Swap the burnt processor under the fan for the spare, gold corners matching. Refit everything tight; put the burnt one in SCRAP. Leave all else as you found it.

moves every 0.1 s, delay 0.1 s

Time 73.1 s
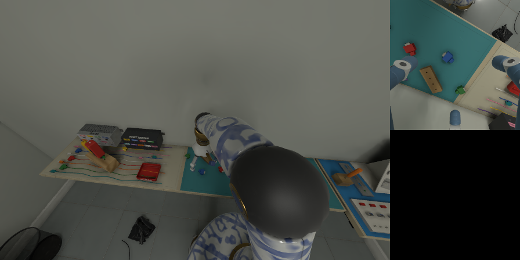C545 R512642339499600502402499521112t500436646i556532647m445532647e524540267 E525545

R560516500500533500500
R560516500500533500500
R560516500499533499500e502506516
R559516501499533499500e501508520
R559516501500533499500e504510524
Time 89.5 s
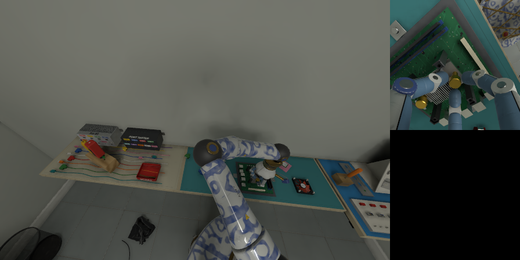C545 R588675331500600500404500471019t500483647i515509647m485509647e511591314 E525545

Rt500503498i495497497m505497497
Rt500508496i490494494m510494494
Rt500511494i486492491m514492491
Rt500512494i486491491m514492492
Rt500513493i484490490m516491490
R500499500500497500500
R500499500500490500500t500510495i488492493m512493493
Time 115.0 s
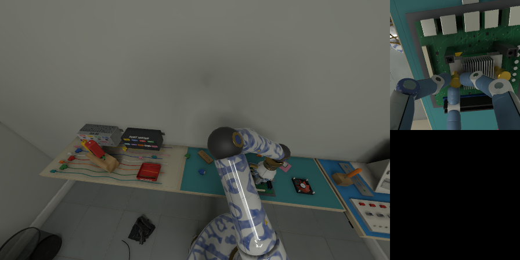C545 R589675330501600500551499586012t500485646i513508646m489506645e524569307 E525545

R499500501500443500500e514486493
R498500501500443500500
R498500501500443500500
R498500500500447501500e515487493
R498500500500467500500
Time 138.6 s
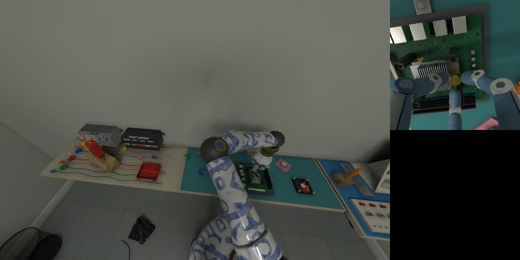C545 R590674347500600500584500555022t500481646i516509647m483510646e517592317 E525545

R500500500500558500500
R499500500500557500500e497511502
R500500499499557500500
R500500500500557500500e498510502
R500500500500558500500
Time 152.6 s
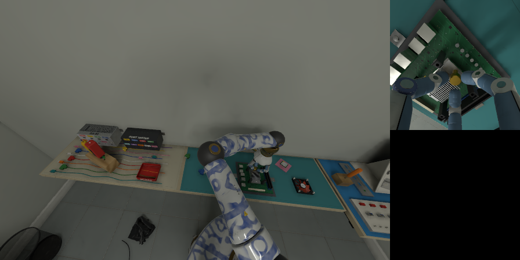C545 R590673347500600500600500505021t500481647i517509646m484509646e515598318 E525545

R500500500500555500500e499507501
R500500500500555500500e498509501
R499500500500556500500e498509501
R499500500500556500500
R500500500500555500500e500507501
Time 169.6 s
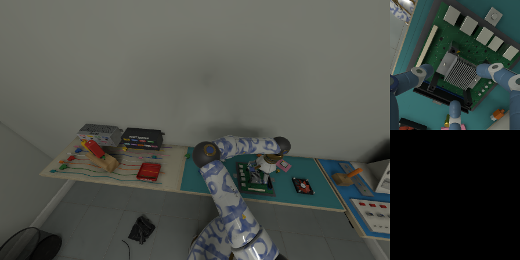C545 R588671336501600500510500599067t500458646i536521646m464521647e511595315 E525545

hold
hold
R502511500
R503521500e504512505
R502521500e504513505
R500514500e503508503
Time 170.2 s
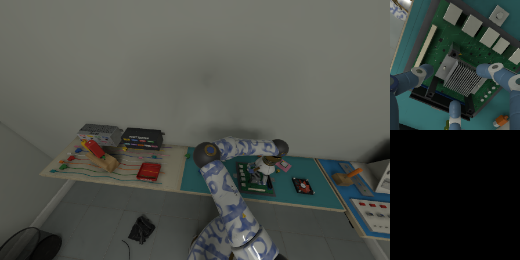C545 R589677336500600500510500599067t500458646i536521646m464521647e512599317 E525545

R500507500e501503501
Re500501500
hold
hold
Ri492496501m508495501
hold
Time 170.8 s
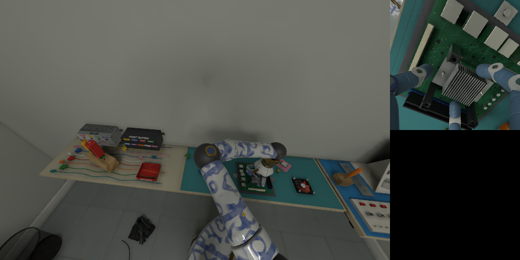C545 R589679336500600500510500599067t500458646i536521646m464521647e512600317 E525545

Ri492496501m508495501
Ri492495500m509495499
Ri491495500m510494499
Ri491495500m510494499
Ri490495499
Rm509496498
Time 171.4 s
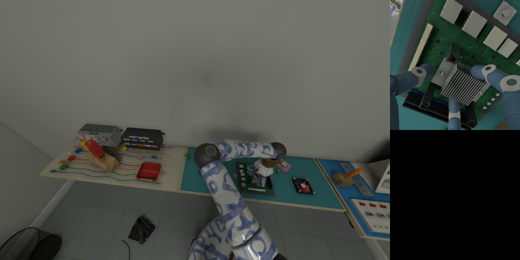C545 R589679336500600500510500599055t500458646i530516649m473515649e512600317 E525545

Ri490496498m509497498
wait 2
R500499500
R500498501
R500496500
R500492500
R500487500
R500483500
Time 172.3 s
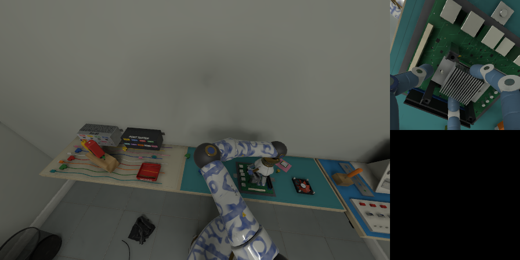C545 R589677336500600500510500599054t500458646i530515649m472514649e512599317 E525545

R500478500e501492498
R500477500500500501500e500492498
R501486499
hold
R500499500
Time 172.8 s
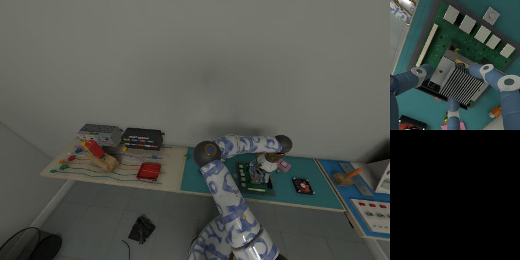C545 R589668336500600500511500599054t500458646i530514649m472513649e512595315 E525545

hold
R499499500500501500500
R494494500500506500500
R487488499500513500500
R473489498500522500500
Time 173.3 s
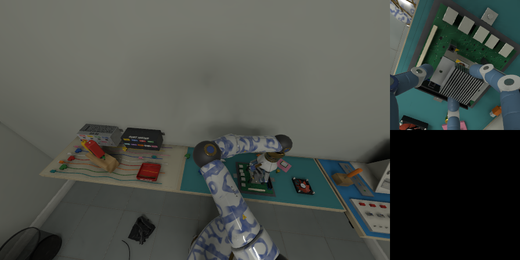C545 R588667336500600500514500599054t500458646i530514649m472513649e510594315 E525545

R460495497500530501500e465506480
R451500497500536501500e459512475
R448504497500539501500e459514471
R448507497500539501500e461514468
R449510497500539501500e465514466
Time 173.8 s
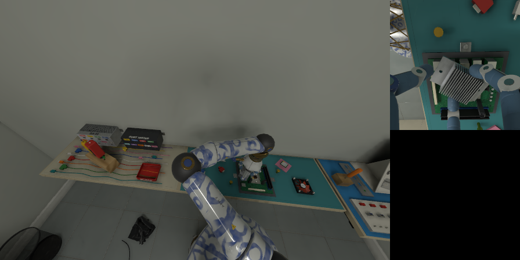C545 R564665335500600501571499570054t500458646i530514649m472513649e488599299 E525545

R449512496499539502500e467516465
R450513496499539502500
R454516497500537502500
R461519498500533502500e482514472
R475520499500524501500e489515482
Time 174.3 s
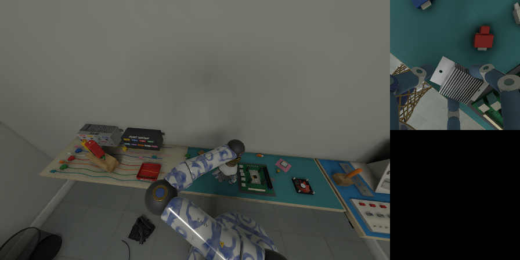C545 R537673333498600502600501506054t500458646i530514649m472513649e473608280 E525545

R488519499500515501500e495511492
R496512499500507501500e498507498
Re500501500
R500500500
hold
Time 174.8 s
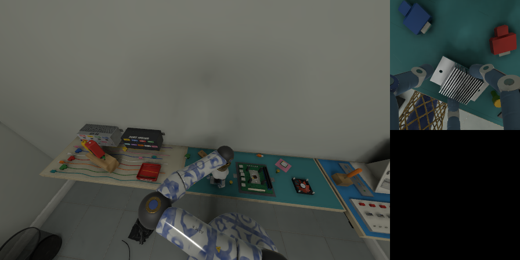C545 R531680333498600502599502487054t500458646i530514649m472513649e472611278 E525545

hold
hold
R500505500
R501509500
R501509500
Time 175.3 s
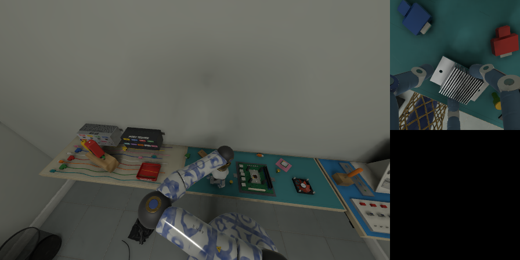C545 R531681333498600502599503487054t500458646i530514649m472513649e472611279 E525545

R500506500
R500503500
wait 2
Ri495499499m505499499
Ri499500500m500500501
Rt500499500i501501500m499501500
Rt500498500i501501500m499502500
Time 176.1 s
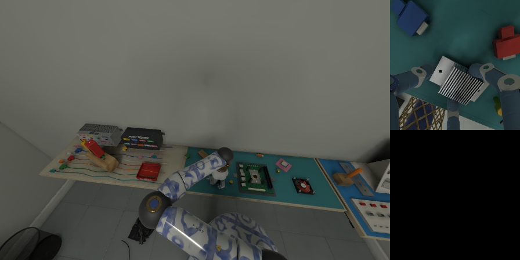C545 R531683333498600502599502487055t500458646i531514649m471513649e472611279 E525545

Rt500497500i502502500m498502499
Rt500496500i502502500
Rt500491500i508506498m492506498
Rt500494501i508507498m490508499
Rt500497501i505506498m492507499
Rt500502500m497504499
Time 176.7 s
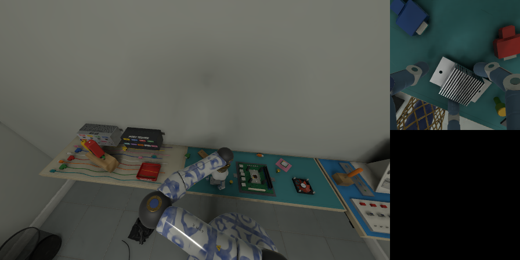C545 R531683333498600502599503487071t500450646i537519648m465518648e472612279 E525545

Rt500504500i499501499
Rt500504499
Rt500504500
Rt500503500
R500498500
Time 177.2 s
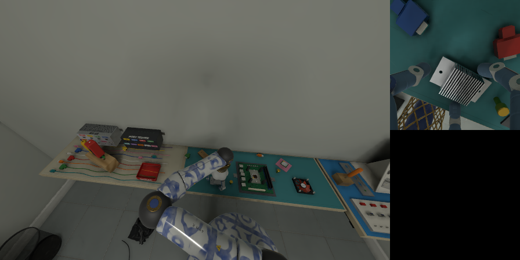C545 R531683333498600502599503487072t500455647i538522647m462522647e472612279 E525545

R500494500t500501500
R501486500500497500500e500497500
R504476500500491500500
R514471500500482499500
R529470501501472499500
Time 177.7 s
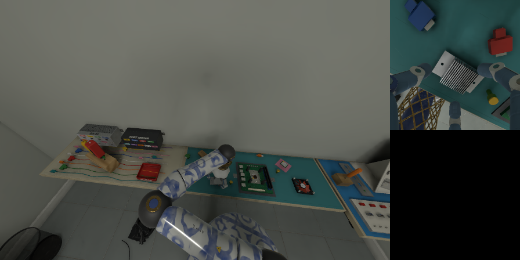C545 R534674333498600502600502502071t500456647i538522647m462522647e473608280 E525545

R543473502500464499500e521481531
R554479503500459499500e528484539
R559486503500456499500e537483543
R562491503500455499500e540482541
R561497503500456498500e544486538
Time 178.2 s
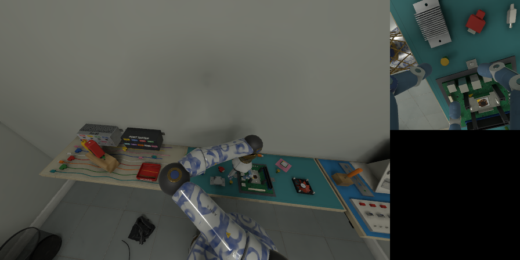C545 R563664334498600501571501571071t500456647i538522647m462522647e490597301 E525545

R560502503500457498500e547490535
R553506502500461499500e543494529
R542511502501469499500e534499521
R526516501501479498500e521504513
R511521501500488499500e509510508
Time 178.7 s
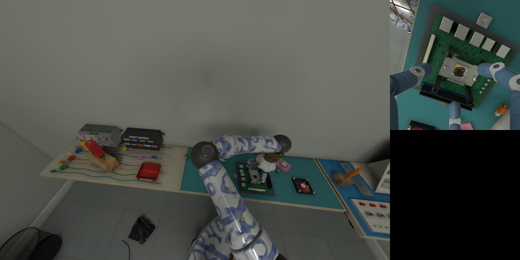C545 R587667335499600500518500598071t500456647i538522647m462522647e509594314 E525545

R503519500500495499500
hold
hold
R499500500
hold
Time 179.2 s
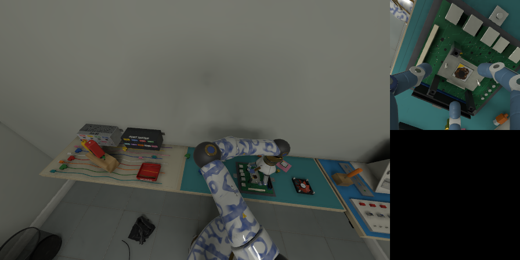C545 R589673335500600500510500599071t500456647i538522647m462522647e511597316 E525545

hold
R500511500
R500522500
R500522500
R500515500e499509502
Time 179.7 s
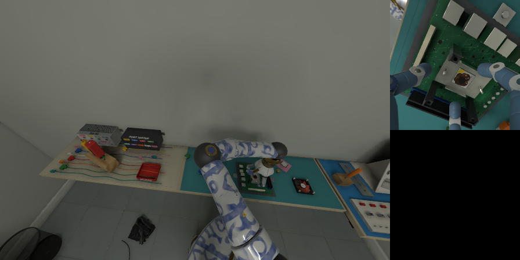C545 R589680335500600500511500599071t500456647i538522647m462522647e512600317 E525545

R500507499e499507501
hold
R500500500
hold
Ri494497500m506497500
Rm505497500
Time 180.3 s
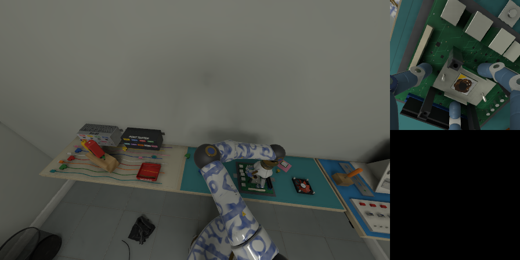C545 R589682335500600500511500599070t500456647i537521647m463522647e512601317 E525545

Rm505497500
Ri495497500m505497500
Ri495497500m505497500
Ri495497500m505497500
Rm506497500
Rm507497499
Rm508497498
Rm508497498
Rm508497498
Rm509497498
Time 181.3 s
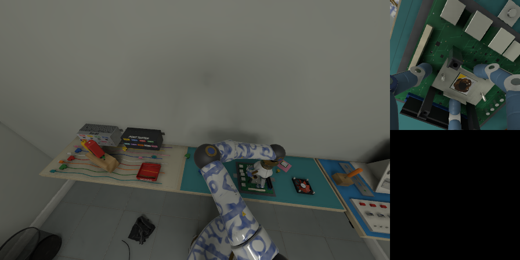C545 R589682335500600500511500599062t500456647i534518648m470517647e512601317 E525545

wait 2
R499498499
R499497499
R500495500
R500492500
R500487499
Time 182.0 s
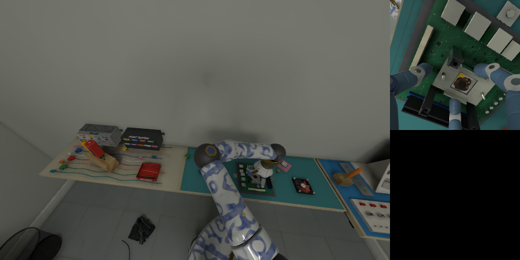C545 R589681335500600500511500599062t500456647i534518648m470517647e512601317 E525545

R500483499
R500479500e498491497
R500478500e498492497
R500486500
hold
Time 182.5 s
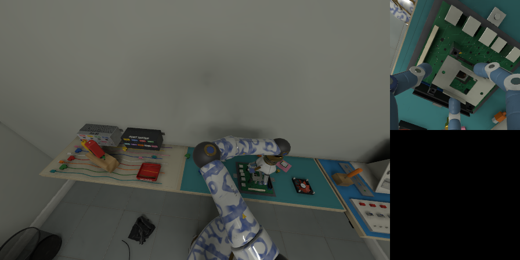C545 R589671335500600500511500599061t500456647i535517648m471516647e511596315 E525545

R501499500
hold
R499498500
R496493500500504500500
R491488499500510501500
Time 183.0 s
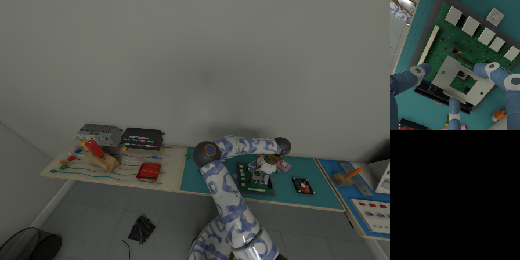C545 R589670335500600500511500599061t500456647i535517648m471516647e511595315 E525545

R479489499500518501500
R467494498500525501500e472503484
R458499498500532501500e466509480
R453503498500536502500e462510475
R451505497500538502500e464510472
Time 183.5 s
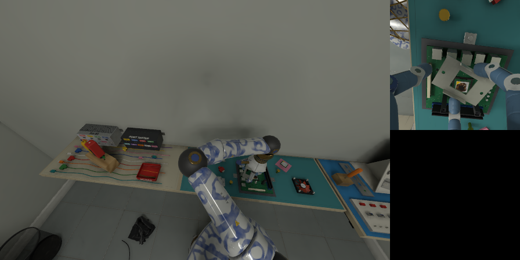C545 R570667334499600501559500580061t500456647i535517648m471516647e495597305 E525545

R451506497499538502500e466510470
R451507497499538502500e468511468
R452508497499538503500e471509467
R453509497499537503500e474511467
R455509498499535503500
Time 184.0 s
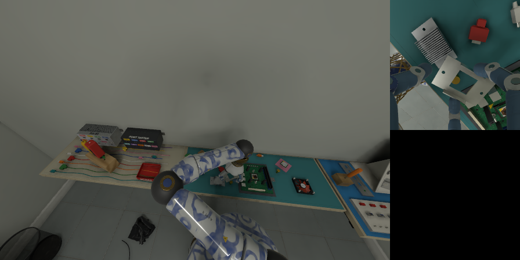C545 R543671333496600502598503522061t500456647i535517648m471516647e477603287 E525545

R463507498499529502500
R474505499499522502500
R486503500500512501500
hold
hold
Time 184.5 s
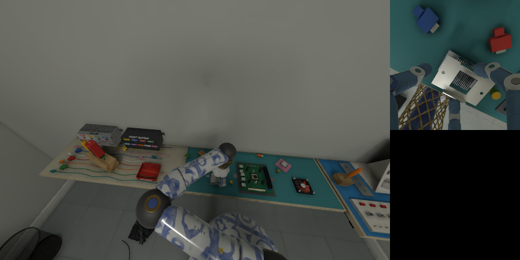C545 R530674332495600503599505488061t500456647i535517648m471516647e472604278 E525545

hold
hold
R501507500501499501500e500506502
R502514500501498501500e500508503
R501514500e500509503
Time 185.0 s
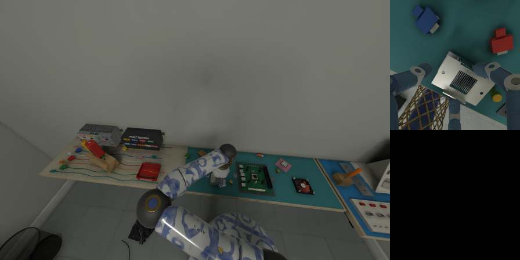C545 R531676332494600504599506489061t500456647i535517648m471516647e472605278 E525545

R501510500
R500506500
hold
R500500500
hold
Ri495499499m501500500
Ri498500500
Rt500499500i501500500m500501500
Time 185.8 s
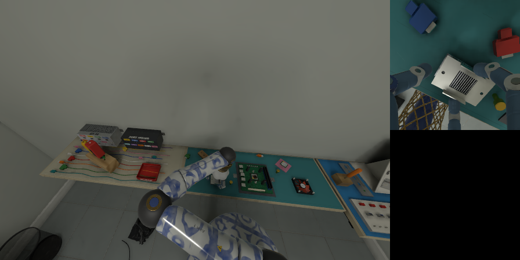C545 R531680332494600504599506490062t500456647i535517648m470515647e472608279 E525545

Rt500498500i502501500m500501500
Rt500497500m499501500
Rt500497500i502502500m498502500
Rt500494500i505504500m494504500
Rt500496500i505505499m490506500
Rt500499500i503504499
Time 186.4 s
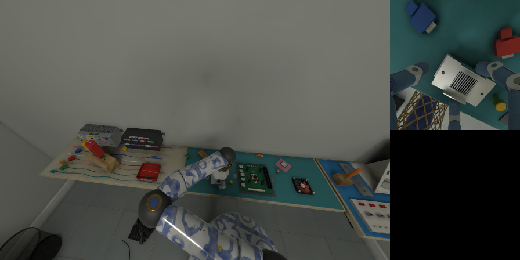C545 R531680332494600504599506490071t500451647i539520648m466518647e472608279 E525545

Rt500503500
Rm498502499
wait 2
Ri499500500
R500499500
R500496500
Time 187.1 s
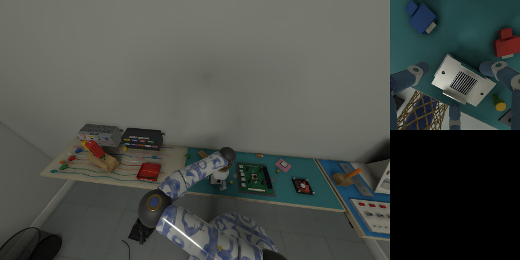C545 R531680332494600504599506490077t500453647i541523647m460523646e472608279 E525545

R501492500500499500500
R505485500500495500500
R511480500501489500500
R524480502501479499500e510489516
R538482503501469498500e518490528
